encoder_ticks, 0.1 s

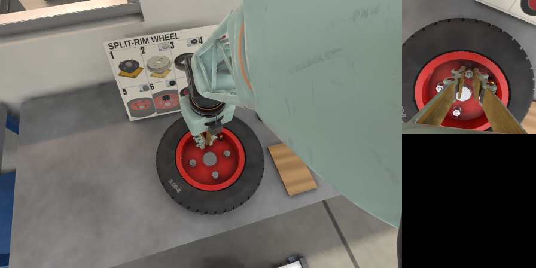R joints 18 30 112 -1 39 -11, 687 -212 893, -1 0 -100, -12 -99 1, 18. Torso joints 6. Base. Camera 450 -39 1575, 35 -23 -91, -52 -85 1
2249,2392,3317,2041,2486,1927,18,6,0,0,2048

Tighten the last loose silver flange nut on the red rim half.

2251,2391,3319,2047,2480,2148,10,6,0,0,2048
